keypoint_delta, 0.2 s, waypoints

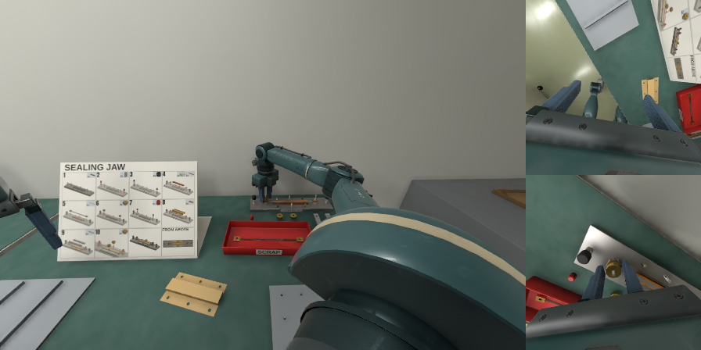R 12 436 621, 1 100 -1, 71 0 71, 32. L -378 227 156, 0 100 0, 62 0 78, 110. Base. Head -51 28. Camera 1314, 0 47 88, 100 0 0

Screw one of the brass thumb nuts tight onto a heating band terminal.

R500499500523501486479501513 L500500500 B500500500
